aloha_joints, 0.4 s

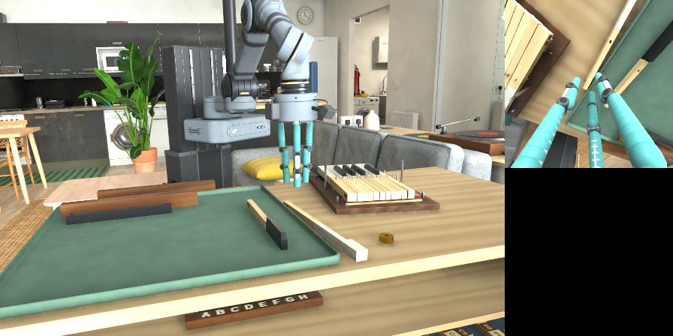R joints 15 11 42 83 -17 64 94, 598 -225 87, 0 0 -100, 68 -73 0, 36. Torso joints 721. Base. Camera 1149 -894 303, -71 68 -21, 70 72 -4
[0.262, 0.185, 0.733, 1.452, -0.301, 1.123, 1.636, 0.28, 0.721, 0.000, 0.000, 0.000]

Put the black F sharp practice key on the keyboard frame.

[0.246, 0.254, 0.745, 1.439, -0.304, 1.123, 1.891, 0.28, 0.721, 0.000, 0.000, 0.000]
